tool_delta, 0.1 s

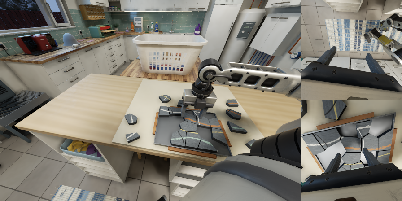R 184 341 306, 0 100 1, 99 0 -15, 68. L -420 297 -35, 0 100 1, 93 0 -36, 92. Base. Head -29 40. Camera 411, 0 64 77, 100 0 0

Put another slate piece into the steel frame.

R551515500500500453500 L500500500 B500500500
